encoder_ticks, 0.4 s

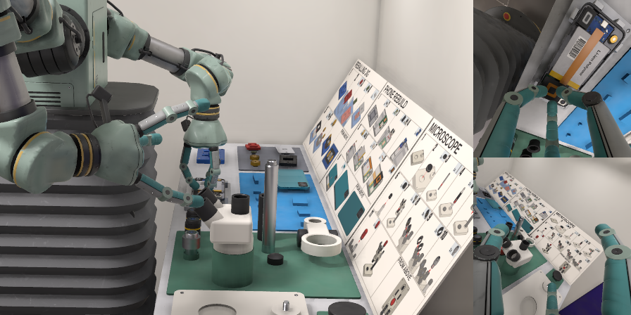R joints 11 121 -85 125 33 84 70, 284 -424 1028, 82 57 -7, 57 -82 3, 142, tips 0 -82 147, 71 41 147, -71 41 147. L joints 63 36 -83 136 -154 122 114, 315 129 812, 0 -1 -100, 51 86 -1, 18, tips 0 16 147, 15 -9 147, -16 -9 147. Torso joints 330. Base. Camera 322 -1565 1313, 4 97 -25, 100 -3 3
2179,3425,1085,3468,2425,3004,2845,142,0,-82,147,71,41,147,-71,41,147,2763,2462,1106,3601,296,3440,3345,18,0,16,147,15,-9,147,-16,-9,147,330,0,0,2048

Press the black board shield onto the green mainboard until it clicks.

2178,3424,1084,3467,2425,3004,2844,142,0,-82,147,71,41,147,-71,41,147,2769,2461,1073,3595,291,3414,3365,6,0,12,145,10,-6,145,-10,-6,145,331,0,0,2048
